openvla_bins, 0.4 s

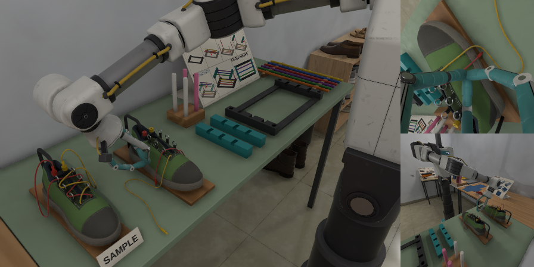R -145 72 829, 41 48 77, -89 4 45, 0, tips 0 -6 197, 4 2 197, -6 3 196. Camera 1419, 1 -84 -54

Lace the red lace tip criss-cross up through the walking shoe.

129 136 135 128 128 128 16 128 123 130 135 132 131 123 131 131
